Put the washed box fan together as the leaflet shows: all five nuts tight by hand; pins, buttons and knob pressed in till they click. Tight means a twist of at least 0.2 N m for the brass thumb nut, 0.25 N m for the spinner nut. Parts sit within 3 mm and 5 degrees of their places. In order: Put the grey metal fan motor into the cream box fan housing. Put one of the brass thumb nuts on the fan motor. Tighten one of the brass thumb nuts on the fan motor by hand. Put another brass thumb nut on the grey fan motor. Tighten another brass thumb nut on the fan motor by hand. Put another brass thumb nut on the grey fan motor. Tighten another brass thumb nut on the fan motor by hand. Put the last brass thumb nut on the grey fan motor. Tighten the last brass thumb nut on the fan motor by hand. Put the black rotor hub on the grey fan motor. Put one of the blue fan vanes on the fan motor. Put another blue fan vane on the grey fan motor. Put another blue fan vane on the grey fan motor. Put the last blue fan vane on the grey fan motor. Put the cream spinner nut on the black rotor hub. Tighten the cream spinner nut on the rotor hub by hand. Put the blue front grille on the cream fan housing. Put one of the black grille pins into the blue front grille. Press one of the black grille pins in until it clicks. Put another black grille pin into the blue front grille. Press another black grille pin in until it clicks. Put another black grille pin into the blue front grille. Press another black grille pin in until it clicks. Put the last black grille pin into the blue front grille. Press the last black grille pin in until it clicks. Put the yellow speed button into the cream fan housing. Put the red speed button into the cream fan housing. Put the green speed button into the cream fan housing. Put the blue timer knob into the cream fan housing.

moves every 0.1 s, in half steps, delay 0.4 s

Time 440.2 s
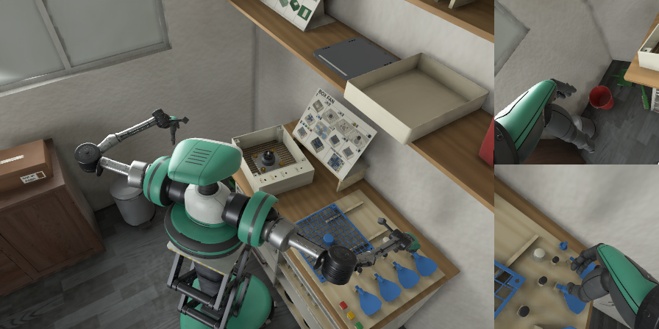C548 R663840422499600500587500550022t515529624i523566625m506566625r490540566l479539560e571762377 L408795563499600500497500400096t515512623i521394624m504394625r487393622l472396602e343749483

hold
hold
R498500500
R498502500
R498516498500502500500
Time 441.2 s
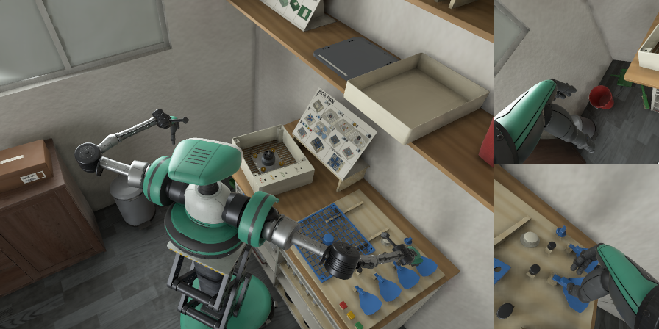C548 R664854420500600500587500549023t515528624i523566625m506566625r490540566l479539560e575766382 L408795563499600500497500400096t515512623i521394624m504394625r487393622l472396602e343749483

hold
hold
hold
hold
R498502502
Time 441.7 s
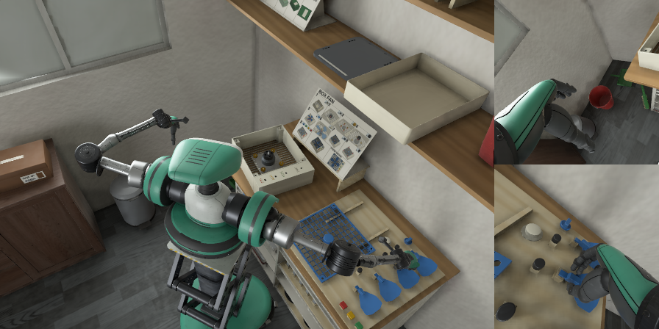C548 R664860420500600500588500548023t515528624i523566625m506566625r490540566l479539560e576767385 L409795563499600500497500400096t515512623i521394624m504394625r487393622l472396602e343749483

hold
R498500500m500499501
hold
hold
Rt500501500i500498500
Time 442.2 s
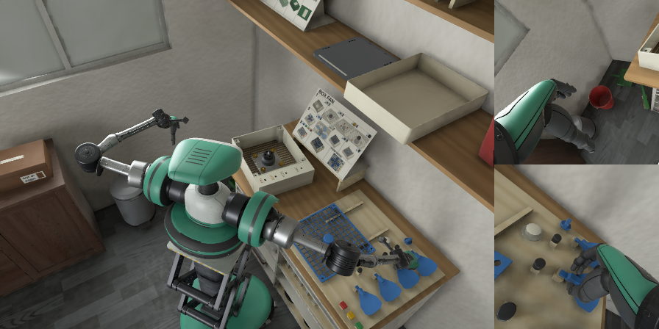C548 R664860420500600500588500548023t515528624i523566625m506566625r490540566l479539560e576767385 L408795563499600500497500400096t515512623i521394624m504394625r487393622l472396602e343749483

Rt500504500i500496500m500499499
Ri500496500
Rt500504500i500495500
Rt500504500i500495500
Ri500495500
Rt500504500i501500500
Rt500502499i500497499m500499500
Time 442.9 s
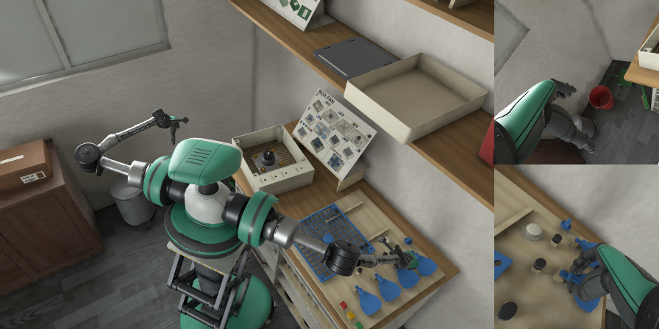C548 R664860420500600500588500548017t515532624i523562625m507566625r490540566l479539560e576767385 L408795563499600500497500400096t515512623i521394624m504394625r487393622l472396602e343749483

Rt500508498i499494498m500495499r500500498l500500498
Rt501514495i498491497m499492497r500500497l501500497
Rt501515495i498490497r500500497
Rt502516494i498490496m499492497r500500497l501501497
Rr500500497
Rt502515495r500500497l500500498
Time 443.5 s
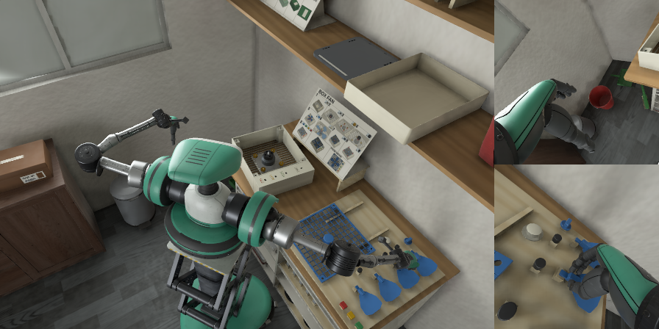C548 R664860420500600500588500548012t515535624i524559626m507564625r490540564l479539558e576767385 L409795563499600500497500400096t515512623i521394624m504394625r487393622l472396602e343749483

Ri499490497r500500497l500500498
hold
Rr500501497l500501498
R500498500
R500480500
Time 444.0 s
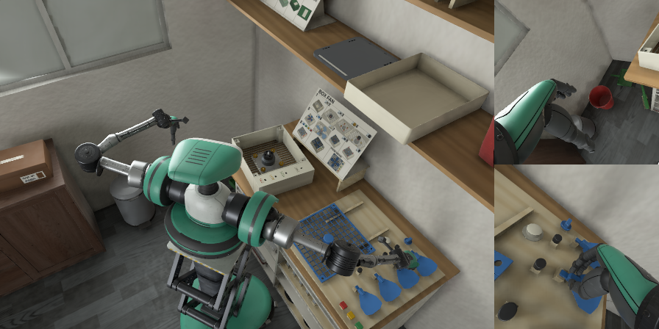C548 R664860420500600500588500548011t515535624i523559625m506564625r490540560l479540555e576767385 L408795563499600500497500400096t515512623i521394624m504394625r487393622l472396602e343749483

R498456498r500501499l500501499
R498428500
R495410505e475480463
R486404516r499501499e473480463
R474406531
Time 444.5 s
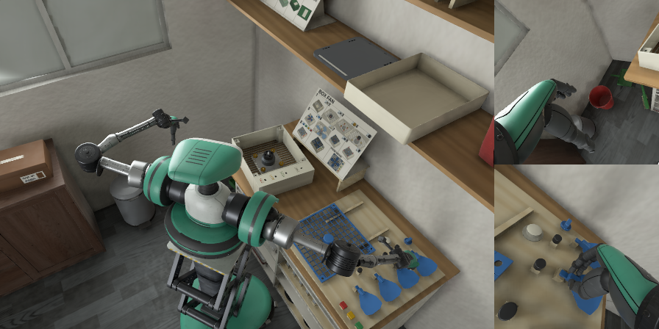C548 R664858420500600500588500548011t516535624i524559626m506564625r490541557l478541552e575766382 L409795563499600500497500400096t515512623i521394624m504394625r487393622l472396602e343749483

R456424554500502500500
R440444574
R428468589
R421486596500502502500
R418498601e507504507
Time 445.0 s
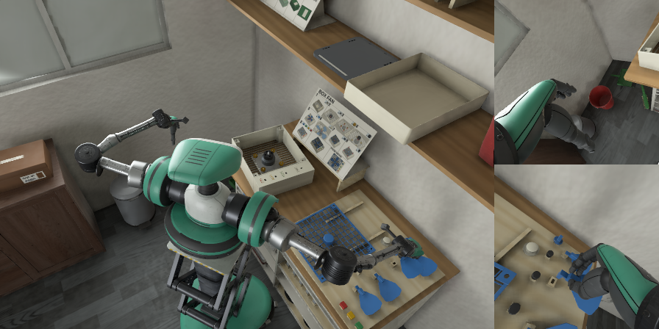C548 R659835425501600500588499548011t516535624i524559626m506564625r490542556l478542551e568759373 L408795563499600500497500400096t515512623i521394624m504394625r487393622l472396602e343749483

R418500603500502500500e514512514
R418500603500502500500e521512524
R418500601500502502500e528514535
R418498601500502502500e531520539
R418498601500502500500
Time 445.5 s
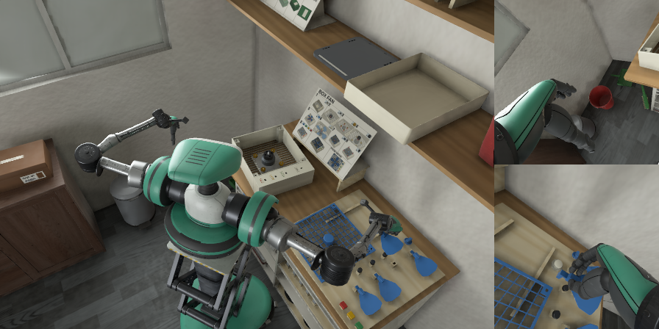C548 R639829449500600500589500546011t516535624i524559626m506564625r489542556l478542551e568757373 L408795563499600500497500400096t515512623i521394624m504394625r487393622l472396602e343749483

R418500601500502500500
R420500600500502502500
R419500598500502502500
R417498599500502500500
R418498601500502500500e527536606
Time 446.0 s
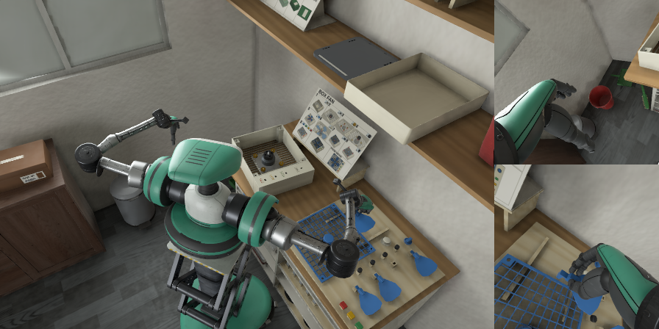C548 R617829476501600500590499545011t516535624i524559626m506564625r489542556l478542551e577763386 L408795563499600500497500400096t515512623i521394624m504394625r487393622l472396602e343750483

R418500601e519530610
R418498601500502500500i498489496m500493497r500501500
R418500601
R420498600500502500500
R417498599500502500500
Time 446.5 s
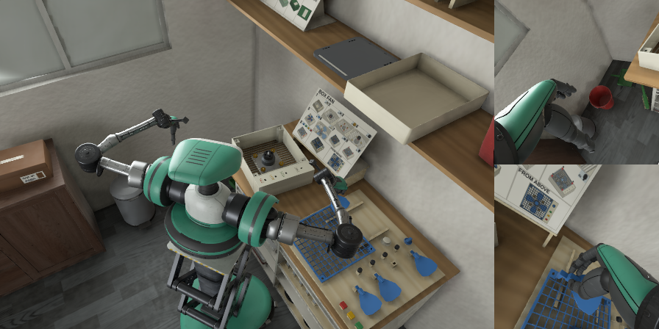C548 R592829506500600500590500543011t516535624i524559626m506564625r489542556l478542551e584773411 L409794563499600500497500400096t515512623i521394624m504394625r487393622l472396602e343749483

R417500599500502500500e466516621
R418500601e456508618
R418498601502502500500e445506613
R417498599e435506609
R417500599500502500500e424502604
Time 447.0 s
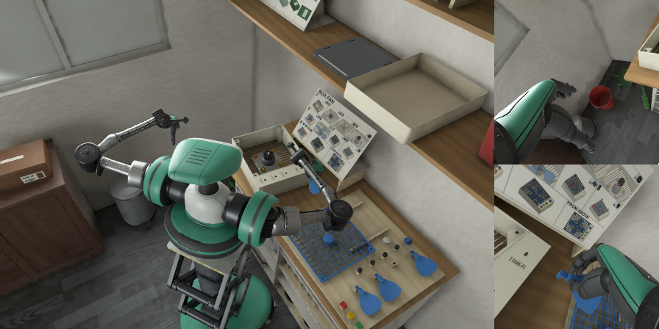C548 R570829533500600499591500541011t516535624i524559626m506564625r490543556l478542551e579780444 L409795563499600500497500400096t515512623i521394624m504394625r487393622l472396602e343749483

R418500601500502500500e411498599
R418500601502502500500e400494593
R419506596502502500500e389492582
R433532579e395502563
R452558556
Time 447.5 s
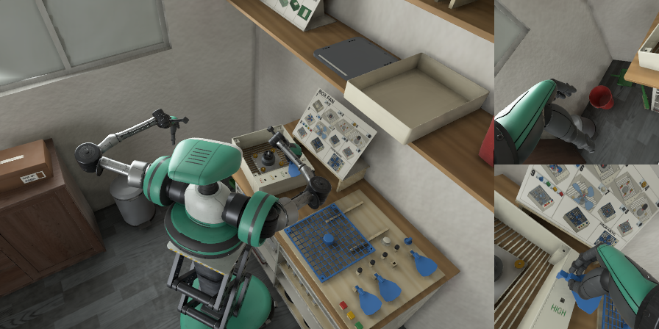C548 R550829557500600499592500539011t516535624i524559626m506564625r490543556l478542551e560781473 L409795563499600500497500400096t515512623i521394624m504394625r487393622l472396602e343749483

R478566531
R493552511
R502532502502500502500
hold
hold
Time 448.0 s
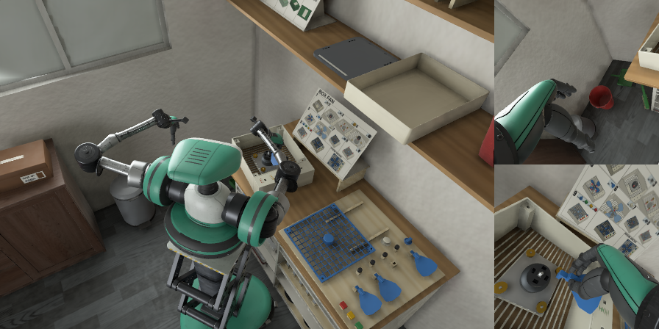C548 R532839578501600499593500538011t516535624i524559626m507564625r490543556l478542551e534782487 L408795563499600500497500400096t515512623i521394624m504394625r487393622l472396602e343749483

hold
hold
hold
R502498500
R504498500
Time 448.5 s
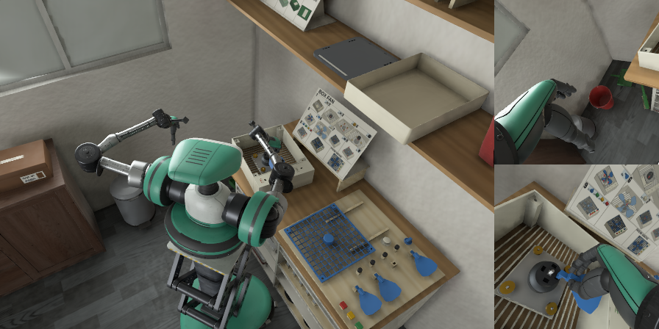C548 R532843578500600500593500538011t516535624i524559626m507564625r490543556l478542551e533784487 L408795563499600500497500400096t515512623i521394624m504394625r487393622l472396602e343749483

hold
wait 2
R498504498500500496500
R496508497501500492500
R496506497
hold
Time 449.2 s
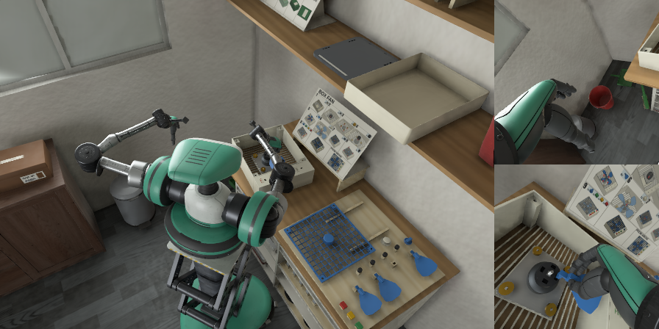C548 R533843578500600500593500538011t516535624i524559626m507564625r490543556l478542551e534784487 L408795563499600500497500400096t515512623i521394624m504394625r487393622l472396602e343749483

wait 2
R502502500
R502504500
R500504500
R500504500
R500504500
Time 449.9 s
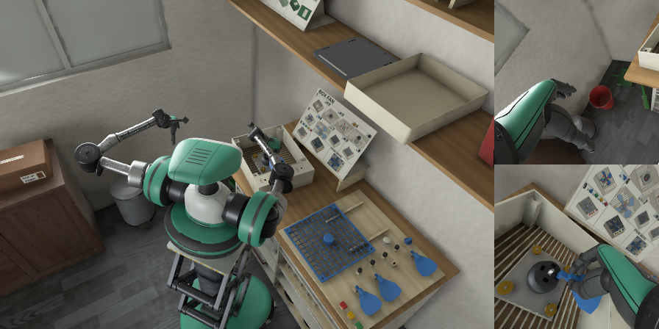C548 R532844578503600501592497538011t516535624i524559626m507564625r490543556l478542551e533785487 L408795563499600500497500400096t515512623i521394624m504394625r487393622l472396602e343749483

R500504500
R500504498
R500504498
R500504500
R500506500
